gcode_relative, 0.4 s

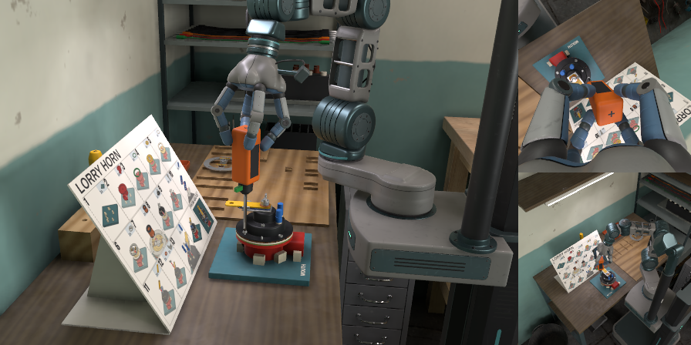R 393 190 274, 12 30 -95, 96 23 19, 49, tips 0 -33 156, 35 0 157, 0 34 157, -34 0 157. Base. Camera 260 1147 582, 11 -93 -36, -99 -12 2

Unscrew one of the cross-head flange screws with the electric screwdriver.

G91 G1 X0.0 Y0.0 Z0.0 A0.0 B0.0 C0.0 S34.5
